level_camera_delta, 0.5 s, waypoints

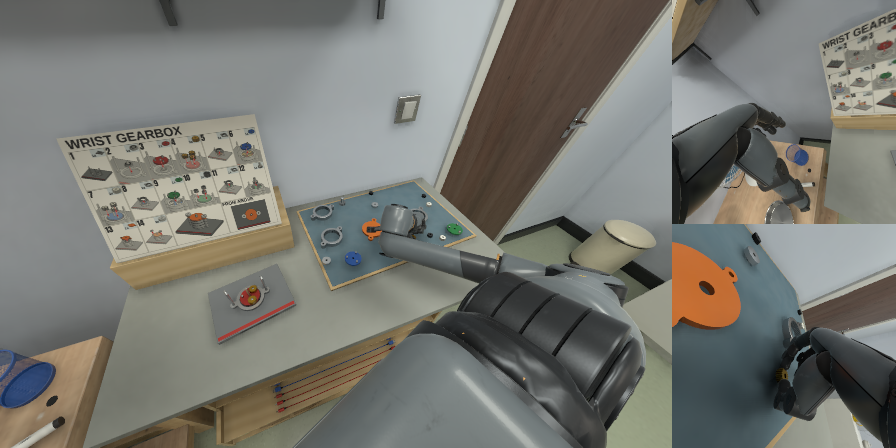R 263 585 518, 43 90 -8, 37 -10 92, 5, tips 16 30 107, 25 59 109, 6 44 70, -13 40 62. L -438 169 120, 0 100 0, 88 0 -47, 96, tips 17 13 122, 29 -106 123, 6 -107 125, -18 -107 121. Base. Head -38 45. Camera 601, 0 71 71, 100 0 0

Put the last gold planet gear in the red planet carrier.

R445461490499492500495t502508497i499491496m500500496r500501495 L500500500500500500500 B500500500
